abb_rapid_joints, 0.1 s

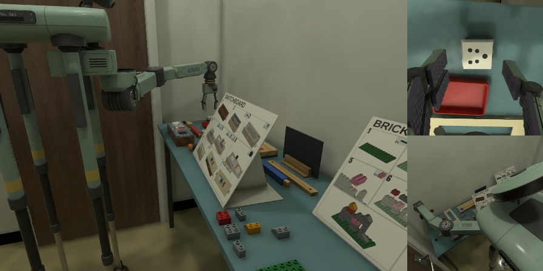R joints -66 98 90 52 84 95 99, 745 429 858, 0 0 -100, 100 7 0, 64. Torso joints 602. Base. Camera 244 -1013 1184, 29 90 -32, 95 -31 -1
MoveAbsJ [-65.9,97.8,89.8,52.3,84.1,94.9,99.2], vmax, fine, tool0;
g_MoveTo 64.0;
Set_torso [602.2];
Set_base [0.0,0.0,0.0];

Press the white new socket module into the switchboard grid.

MoveAbsJ [-65.8,96.2,90.4,53.4,84.8,93.2,98.1], vmax, fine, tool0;
Set_base [0.0,-0.1,0.0];
